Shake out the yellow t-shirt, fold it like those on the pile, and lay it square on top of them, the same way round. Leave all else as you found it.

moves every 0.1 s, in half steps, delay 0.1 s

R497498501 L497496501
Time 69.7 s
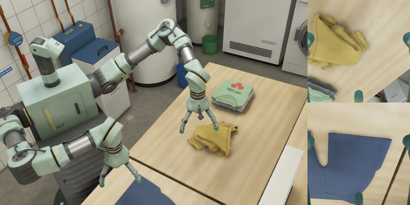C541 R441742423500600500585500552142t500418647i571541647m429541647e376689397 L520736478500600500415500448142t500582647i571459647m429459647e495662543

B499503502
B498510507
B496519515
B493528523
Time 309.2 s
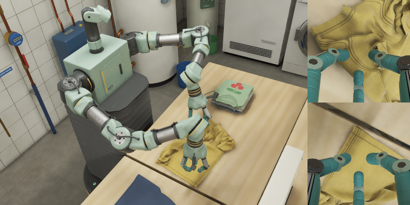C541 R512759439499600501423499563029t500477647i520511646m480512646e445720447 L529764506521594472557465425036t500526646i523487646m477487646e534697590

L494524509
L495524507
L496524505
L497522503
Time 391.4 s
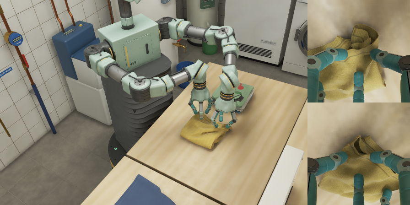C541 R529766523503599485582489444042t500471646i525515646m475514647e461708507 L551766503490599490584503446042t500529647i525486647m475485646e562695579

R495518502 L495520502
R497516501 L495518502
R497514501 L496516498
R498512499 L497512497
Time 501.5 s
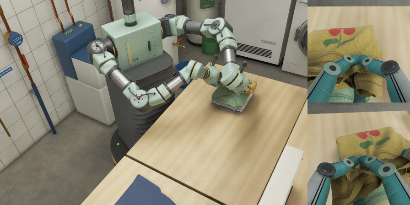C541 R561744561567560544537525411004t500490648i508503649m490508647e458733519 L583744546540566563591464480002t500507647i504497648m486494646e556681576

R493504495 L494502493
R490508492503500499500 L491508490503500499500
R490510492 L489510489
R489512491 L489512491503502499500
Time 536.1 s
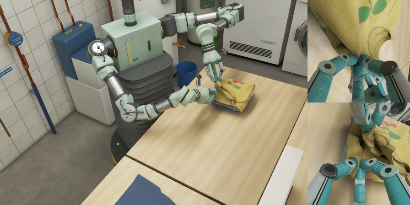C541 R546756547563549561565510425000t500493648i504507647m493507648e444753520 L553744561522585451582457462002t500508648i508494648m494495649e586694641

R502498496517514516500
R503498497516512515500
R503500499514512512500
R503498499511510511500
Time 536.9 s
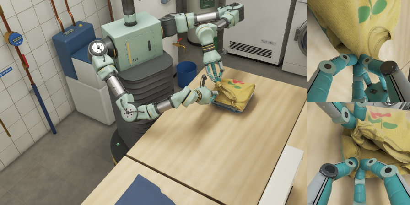C541 R547756546563549560554529421000t500493648i504507647m493507648e445752520 L553744561522585451582457462002t500508648i508494648m494495649e586694641

R497498501
R497498501502502501500 L497498501
R499498502505504504500 L496500500
R502498501508506507500 L496504500502502501500
R503498499509508510500 L494506500
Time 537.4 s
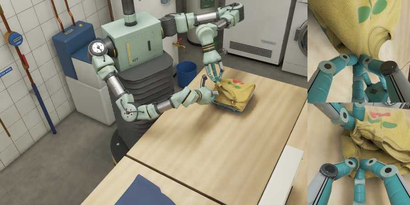C541 R547756546563549560552531421000t500493648i504507647m493507648e445752520 L553744561522585451582457462002t500508648i508494648m494495649e586694641

R503498499511510511500 L496506500501500503500
R503500499513510512500 L496506500501500503500
R503500499514510512500 L496506498
R503498499516510513500 L496506498501502503500
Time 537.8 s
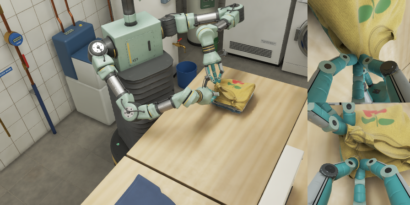C541 R548756546563550560545540420000t500493648i504507647m493507648e445751519 L553746560520585452582459461002t500508648i508494648m494495649e587695641

R503498497514512514500 L496508498
R503498497514512514500 L496510498501500503500
R503498499511510511500 L496510498504500502500
R502500501510508508500 L494512498504502502500
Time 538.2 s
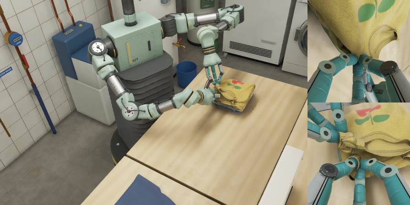C541 R549757545562550560535551422000t500493648i504507647m493506648e446750519 L552748560519586453582460460002t500508648i508494648m494495649e587696641

R500500500507504505500 L497510497504502502500
L497510497503502503500
R499498502 L499510497503500503500
L501510498504502502500
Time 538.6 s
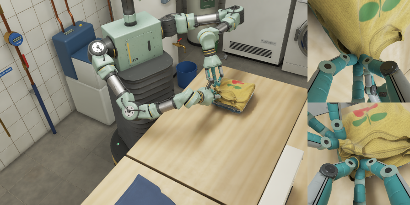C541 R549757545562549561532555423000t500493648i504507647m493506648e446749519 L552750559517588455583462458002t500508648i508494648m494495649e587697640

L501510498504502502500
L499508497504502502500
L497508497504500502500
L497508497504500502500
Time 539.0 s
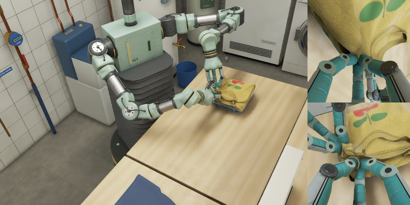C541 R550757545562549561532555423000t500493648i504507647m493506648e446749519 L553752559515589456583464456002t500508648i508494648m494495649e587698640

L499510497504500502500
L498508499503502503500
L497508501
L497504501
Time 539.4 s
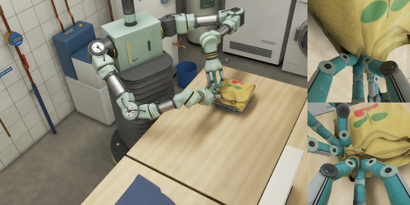C541 R550757545562549561532555423000t500493648i504507647m493506648e446749519 L553754558514590458583467455002t500508648i508494648m494495649e587699638

L497502501502500501500
hold
hold
hold
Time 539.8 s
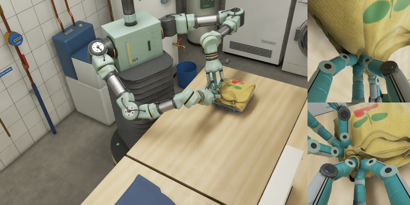C541 R550757545562549561532555423000t500493648i504507647m493506648e446749519 L553755558513590459583468455002t500508648i508494648m494495649e587699638

Rt500513493i489490492m514490491
R497496501t500504496i497495496m506494495
R497494501t500495498i506500499m497499498
R498492499t500493499i509501500m495501499
R498490499t500493499i510502501m494502499
R496490498t500496500i506501501m496502500
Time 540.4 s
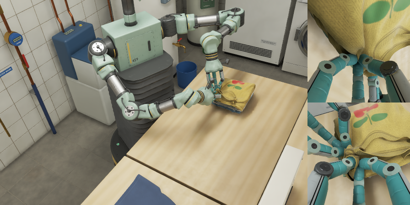C541 R550756545562549561532555423005t500489647i508506646m491505646e446749518 L553755558513590459583468455002t500508648i508494648m494495649e587699638

R493490495t500499500i502501500m497502500
R492490493
R490488492i499500500m500500501
R489486491
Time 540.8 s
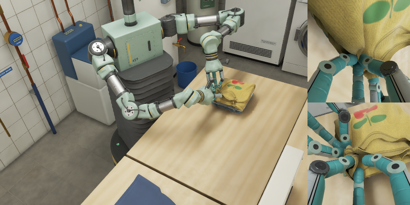C541 R549755544562549561532555423014t500485647i513507646m487508646e446748518 L553755558513590459583468455002t500508648i508494648m494495649e587699638

R489484489
R487484488497500501500
R487482488496498500500
R484480487494498500500
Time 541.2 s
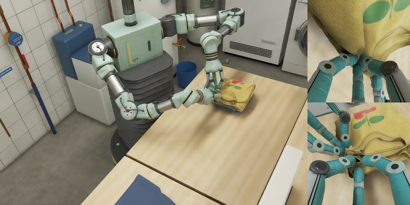C541 R548753542562550560532555422013t500485647i513507647m487507647e445747516 L553755558513590459583468455002t500508648i508494648m494495649e587699638

R484478487492498499500
R484478487492498499500
R486480488492496499500
R487482488494496500500
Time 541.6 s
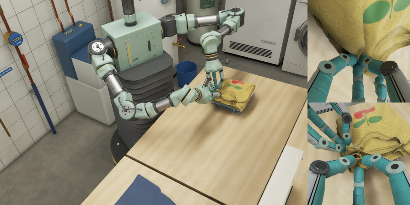C541 R545750539562552559533550420013t500485647i513507647m487507647e443743513 L553755558513590459583468455002t500508648i508494648m494495649e587699638

R489484489494496500500
R489486489494498500500
R490488492
R491488494496498498500
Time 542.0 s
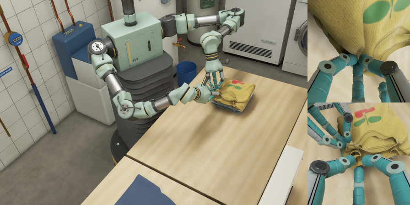C541 R544748537561554558535547419013t500485647i513507647m487507647e443741512 L553755558513590459583468455002t500508648i508494648m494495649e587699638

hold
hold
R496496500
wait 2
L496496500t500487492i486510490m516511489
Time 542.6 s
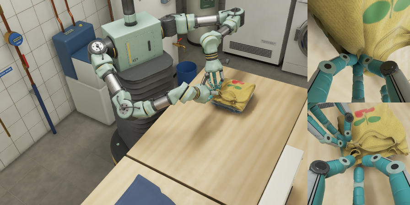C541 R543746537560555558536546419013t500485647i513507647m487507647e442740511 L553755558513590459583468455002t500508648i508494648m494495649e587699638

L496492500t500497495i495504494m505504494
L494490500t500509498i506498498m493497498
L496488500t500512499i510495499m488494499
L496490500t500513500i511494500m487493500
R497498501 L496488500t500507500i507497501m492496500
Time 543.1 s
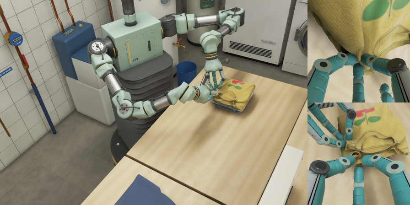C541 R543746537560555558536546419013t500485647i513507647m487507647e442740511 L552754558513590459583468455012t500515646i512493646m489493646e587699638

L496484500t500502500i502499500m497499500
L495480502
L497476503
L498472506
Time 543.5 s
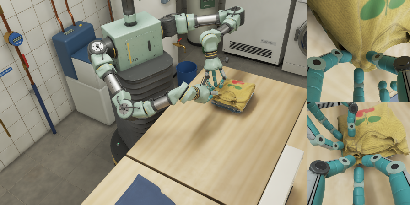C541 R543746537560555558536546419013t500485647i513507647m487507647e442740511 L552752558513590459583468455027t500522646i518489646m481489646e587697638

L498470506
L498468506503498499500
L500470504506496500500
L505468504508496501500
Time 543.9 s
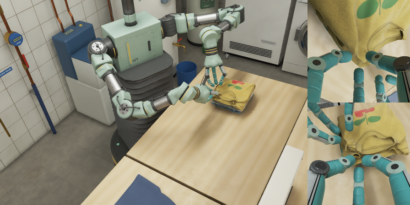C541 R543746537560555558536546419013t500485647i513507647m487507647e442740511 L552748559513590459583468455027t500521646i518489646m481489646e586695639

L509468504507496503500
L514468503507496503500
L513468505508496501500
L513470505506496500500
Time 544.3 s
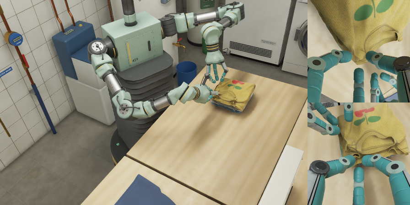C541 R543746537560555558536546419013t500485647i513507647m487507647e443740511 L554742560513593465585471456027t500521646i518489646m481489646e586690639

L513472505506496500500
L515474506506496502500
L515478506506496500500
L511480505
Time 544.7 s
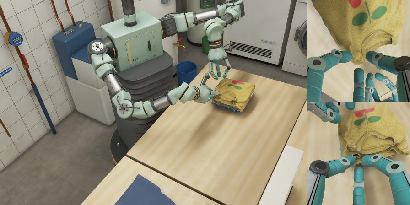C541 R543746537560555558536546419013t500485647i513507647m487507647e443740511 L557738561513594468586474457027t500521646i518489646m481489646e585688639

hold
L502492501
hold
hold
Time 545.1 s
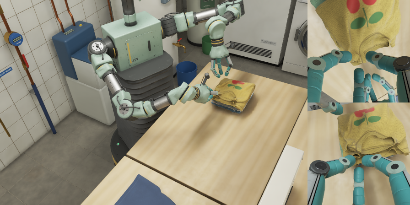C541 R543746537560555558536546419013t500485647i513507647m487507647e443740511 L559736561513594470587474457027t500521646i518489646m481489646e585687640

hold
R496494498t500496500i504502500m497502500 L500496500503506499500t500505500i504497500m496497500
R495488496t500488500i511506500m489506500 L503496497504512500500t500513500i512493500m489493500
R493484495499500497500t500480500i517510500m482510500 L507496494505518498500t500521500i518490500m482489500
R492480493t500476500i522513500m478513500 L507498494505522498500t500525500i522487500m478487500
